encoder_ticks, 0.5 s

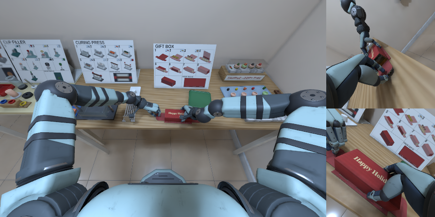R joints 108 42 50 121 32 33 -17, 483 -117 28, 0 31 -95, 100 -2 -1, 59, tips 13 4 104, 17 78 107, 4 75 105, -11 75 103. L joints 105 23 31 87 -18 -33 -94, 491 40 20, -2 -26 -97, 6 96 -26, 4, tips 13 -28 105, 13 -51 105, 5 -37 62, -9 -33 55. Torso joints 683. Base. Head 0 54. Camera 127 0 606, 58 0 -81, 0 -100 0
3274,2522,2620,3425,2408,2426,1851,59,13,4,104,17,78,107,4,75,105,-11,75,103,3248,2310,2399,3036,1847,1670,973,4,13,-28,105,13,-51,105,5,-37,62,-9,-33,55,683,0,0,2048,2048,2667

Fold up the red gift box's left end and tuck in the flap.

3272,2522,2619,3425,2404,2430,1847,45,14,49,92,17,62,108,4,60,103,-10,70,103,3252,2299,2407,3040,1851,1679,983,0,13,-28,105,12,-52,105,5,-37,62,-9,-33,56,683,0,0,2048,2048,2667
